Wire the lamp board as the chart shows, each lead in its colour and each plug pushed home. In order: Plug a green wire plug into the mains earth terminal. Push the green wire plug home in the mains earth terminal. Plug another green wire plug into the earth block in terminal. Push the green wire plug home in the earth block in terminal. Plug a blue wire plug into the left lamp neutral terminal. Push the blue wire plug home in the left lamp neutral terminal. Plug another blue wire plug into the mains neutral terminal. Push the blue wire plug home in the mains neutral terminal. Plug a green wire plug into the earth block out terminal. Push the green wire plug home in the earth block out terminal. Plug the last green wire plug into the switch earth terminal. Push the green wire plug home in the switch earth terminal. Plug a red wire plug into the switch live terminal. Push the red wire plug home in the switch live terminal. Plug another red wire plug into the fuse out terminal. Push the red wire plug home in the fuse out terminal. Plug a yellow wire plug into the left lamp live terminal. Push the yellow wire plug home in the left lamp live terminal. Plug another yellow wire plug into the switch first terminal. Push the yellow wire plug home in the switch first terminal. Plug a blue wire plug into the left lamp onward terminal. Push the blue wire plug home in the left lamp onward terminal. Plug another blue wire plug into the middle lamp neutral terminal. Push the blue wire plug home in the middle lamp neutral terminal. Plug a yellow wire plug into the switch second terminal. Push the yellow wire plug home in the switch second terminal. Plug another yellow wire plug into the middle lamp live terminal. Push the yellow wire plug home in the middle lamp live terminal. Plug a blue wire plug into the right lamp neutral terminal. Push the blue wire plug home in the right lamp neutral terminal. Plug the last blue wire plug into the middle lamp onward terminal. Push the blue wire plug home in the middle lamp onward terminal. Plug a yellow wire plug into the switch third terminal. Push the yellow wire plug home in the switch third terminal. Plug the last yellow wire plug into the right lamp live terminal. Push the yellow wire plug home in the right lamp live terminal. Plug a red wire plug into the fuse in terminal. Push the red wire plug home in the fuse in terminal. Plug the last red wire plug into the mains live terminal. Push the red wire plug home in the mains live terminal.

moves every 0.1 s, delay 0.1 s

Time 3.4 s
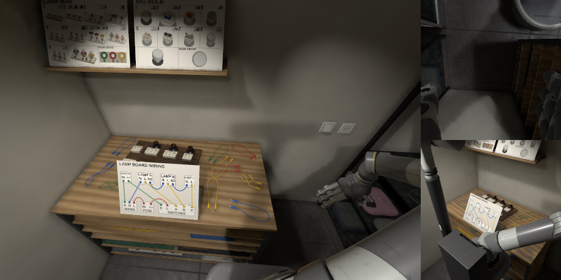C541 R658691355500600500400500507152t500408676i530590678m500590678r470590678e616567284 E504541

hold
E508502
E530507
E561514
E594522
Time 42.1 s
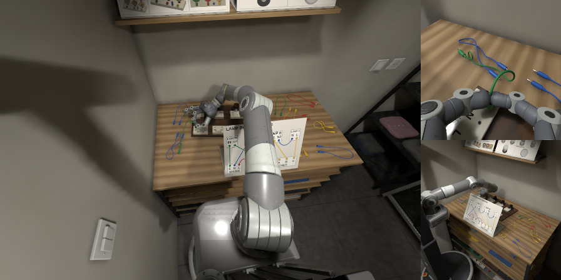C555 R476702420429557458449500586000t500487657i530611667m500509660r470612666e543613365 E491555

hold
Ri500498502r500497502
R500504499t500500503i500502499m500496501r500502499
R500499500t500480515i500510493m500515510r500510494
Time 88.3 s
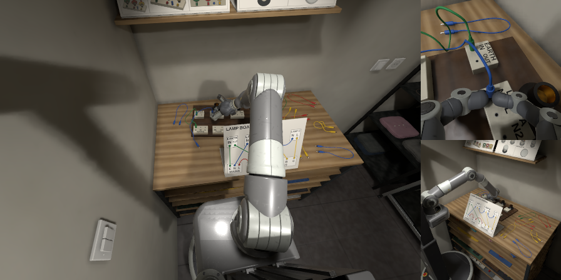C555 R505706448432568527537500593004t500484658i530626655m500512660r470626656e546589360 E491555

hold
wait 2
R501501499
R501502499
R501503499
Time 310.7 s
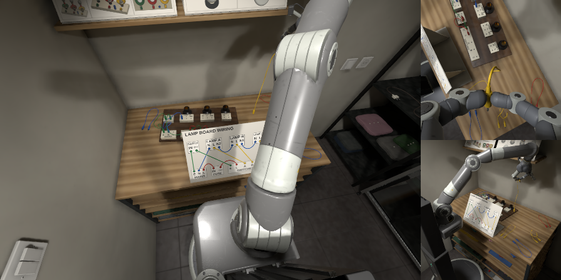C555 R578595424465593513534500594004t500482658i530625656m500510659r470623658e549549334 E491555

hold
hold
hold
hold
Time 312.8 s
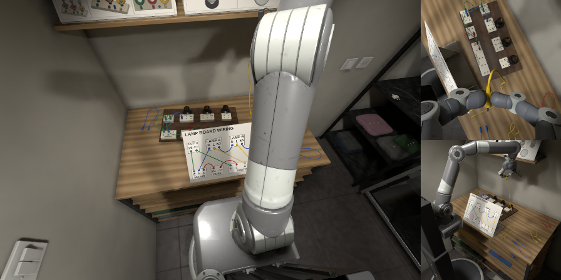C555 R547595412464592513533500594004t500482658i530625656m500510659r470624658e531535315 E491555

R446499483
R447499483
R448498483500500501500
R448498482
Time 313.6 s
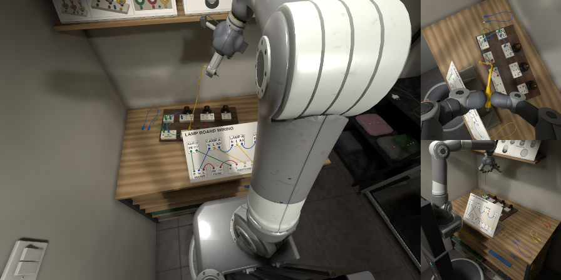C555 R500595397463592514534500594004t500482658i530625656m500510659r470624658e527525289 E491555

R447500484500499501500
R448499484
R448498484
R448498486500500501500
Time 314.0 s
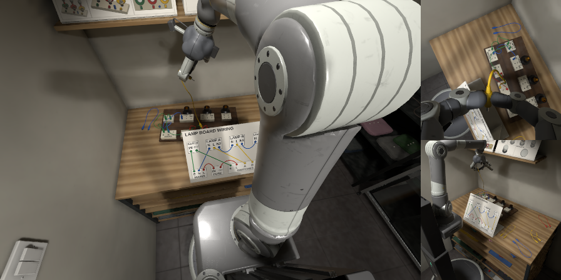C555 R476595389462592513533500594004t500482658i530625656m500510659r470624658e526524285 E491555

R447499487
R446501487501500501500
R447503487e483502500
R449505487500500502500
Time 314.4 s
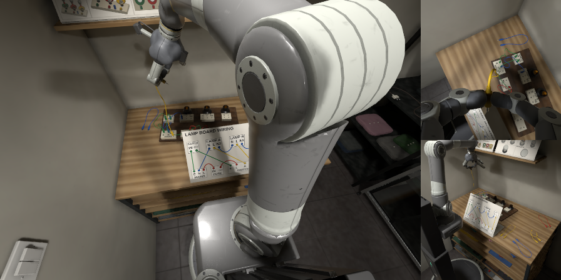C555 R453595383462591514534500594004t500482658i530625656m500510659r470624658e522525284 E491555

R449508487
R453511489
R456513489501500501500
R466518491501499501500
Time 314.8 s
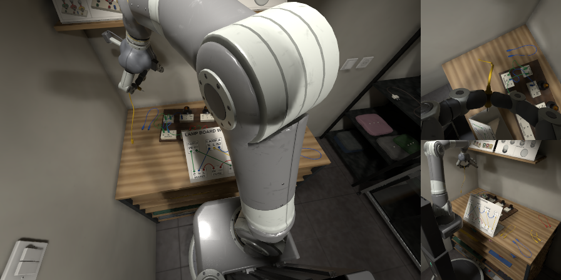C555 R428600377461591514534500594004t500482658i530625656m500510659r470624658e511527286 E491555

R476525493
R486530495501499502500
R491532496501498502500
R496532496501498502500
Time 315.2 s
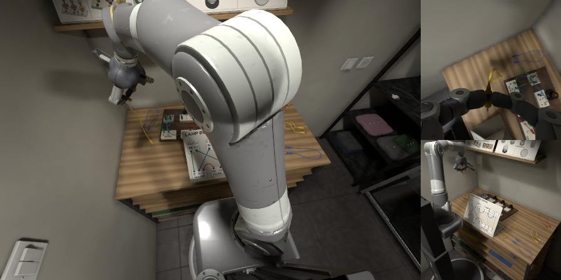C555 R421610375459590514532500595004t500482658i530625656m500510659r470624658e507528287 E491555

R500532498501498502500
R503535501500498502500
R504537504
R506533510501499502500
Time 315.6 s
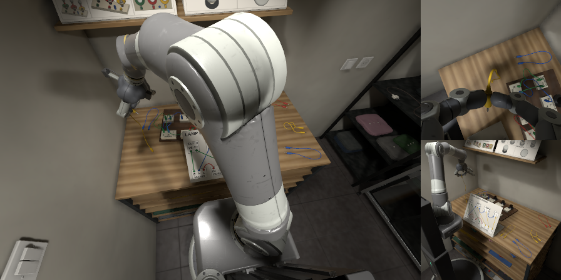C555 R420626375457589513529500596004t500482658i530625656m500510659r470624658e505530290 E491555

R509527516501498503500
R517526525501498504500
R523528534502498505500
R526530539502497506500e500512531
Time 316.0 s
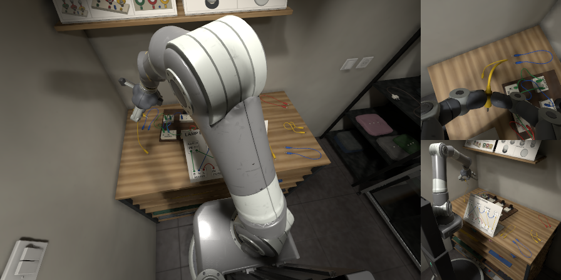C555 R425639383453587513526500597004t500482658i530625656m500510659r470624658e502533297 E491555

R527530539502497508500e502515536
R526530540502496509500
R526529541502496508500
R526529542502496508500
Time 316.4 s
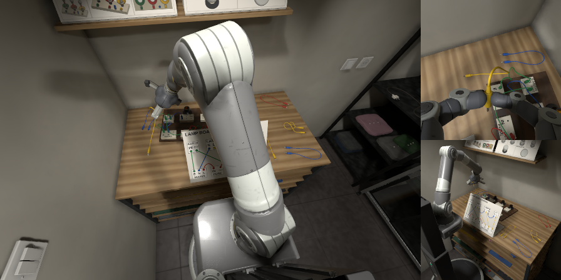C555 R436652401443581512520500598004t500482658i530625656m500510659r470624658e503539313 E491555

R526529542502496509500
R526530543501496510500
R524530543501497509500
R523532542502497509500
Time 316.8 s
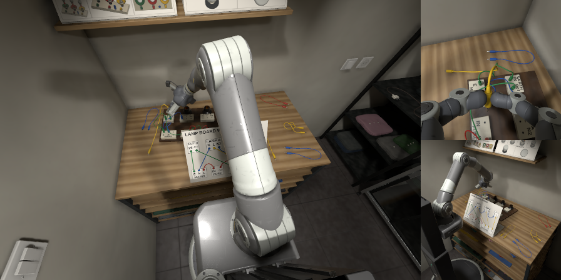C555 R448667421432573509513501599004t500482658i530625656m500510659r470624658e510557338 E491555

R521534539502497508500
R519538536501497507500
R515542532501498507500
R509543523501499505500
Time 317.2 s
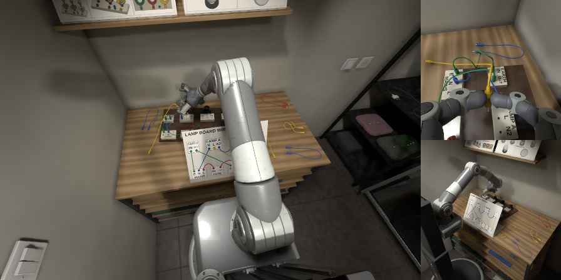C555 R455681436425566506508501600004t500482658i530625656m500510659r470624658e516573351 E491555

R506540514501500503500
R502532506e501528510
R501526502
R499514500
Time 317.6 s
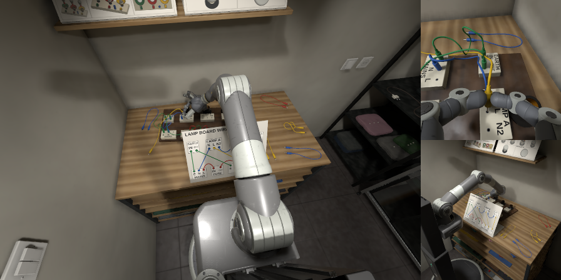C555 R457697441422563505507500600004t500482658i530625656m500510659r470624658e520591360 E491555

hold
R500499500
hold
hold
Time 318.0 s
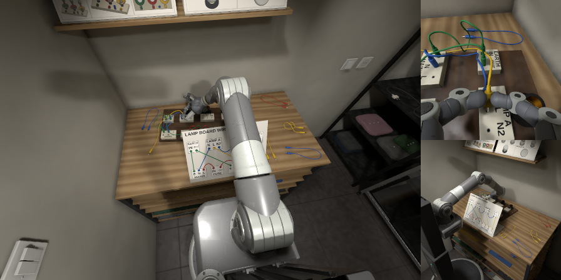C555 R457700441422563506508500600004t500482658i530625656m500510659r470624658e520594361 E491555

hold
R502505499501499510500
R503510499501499519500
R504512500500501514500
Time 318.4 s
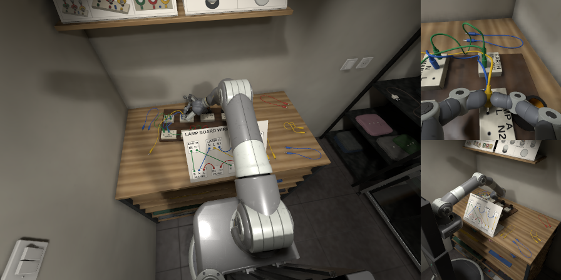C555 R457701441417555506507500600004t500482658i530625656m500510659r470624658e523596362 E491555

R501507500
R499503499501500501500
R502504500
R505504500499500497500
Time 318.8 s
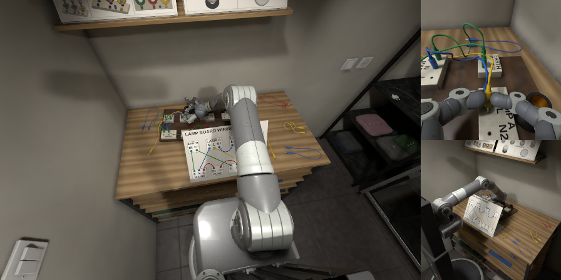C555 R458704441412548507507500600000t500485656i530625656m500504655r470624658e528604364 E491555

R504501499499500493500
R502499499500500492500
R503500500499500491500
R504501500499500491500
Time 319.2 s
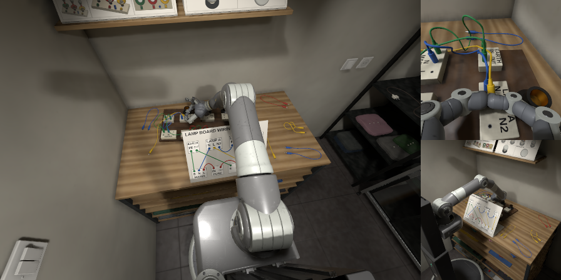C555 R460705441418558506508500600000t500485656i530625656m500504655r470624658e524599363 E491555

R503501500500500492500i500501499
R503500500500500492500
R503500500499500492500
R503501500499500495500
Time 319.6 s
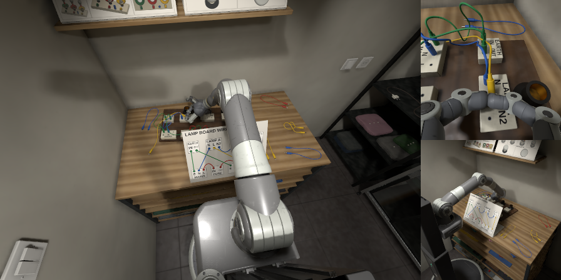C555 R461705441426567506508500600000t500485656i530626655m500504655r470624658e520596361 E491555

R502501500
R503503500
R502503500
R500502500
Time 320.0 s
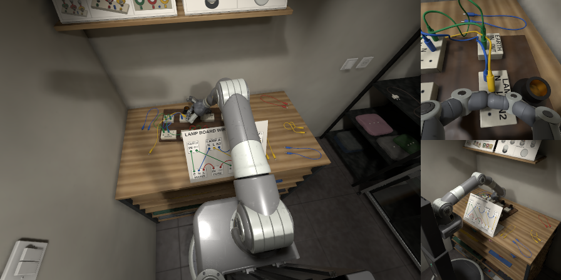C555 R462706441427568505508501600000t500485656i530626655m500504655r470624658e519596361 E491555

hold
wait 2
Rt500496502i500498502m500512505r500501499
hold
R500499500
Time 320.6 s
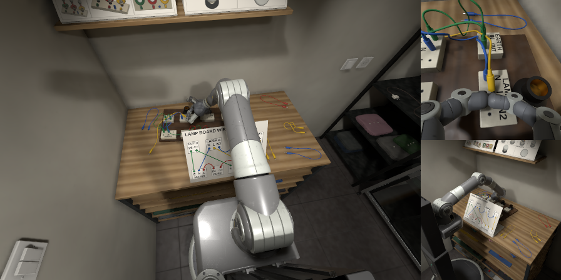C555 R462706441427568505508501600000t500484656i530626656m500508657r470624658e519596361 E491555

hold
Rr500502498
hold
R499496500501500502500
R497490500501500506500
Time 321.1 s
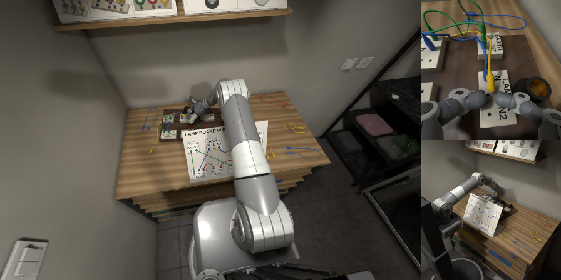C555 R462706441427568505508500600011t500482657i530624657m500516660r470623659e520596361 E491555

R496487500501500508500
R496488499500500509500
R497492499500500507500
hold
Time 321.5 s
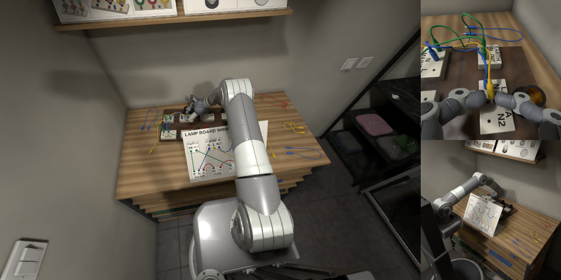C555 R460701441420560506508500600011t500482657i530624657m500516660r470623659e524595362 E491555

R500499500
hold
hold
R501500500500499500500t500496500m500505500
